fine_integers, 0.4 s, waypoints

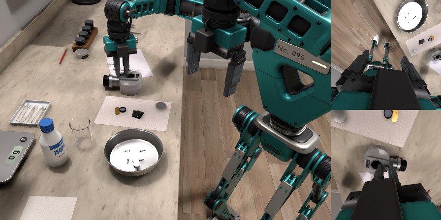R 373 -445 65, 1 0 -100, 93 -37 0, 18. L 407 -48 258, 0 0 -100, 0 -100 0, 94. Camera 830 276 595, -52 -57 -63, -75 66 3
37259,-44527,6537,26014,17592,104,1767,40674,-4801,25775,31412,0,-10,9400

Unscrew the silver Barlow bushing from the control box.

37259,-44530,6552,26018,17583,106,170,40658,-4813,25779,31413,-3,-7,9400
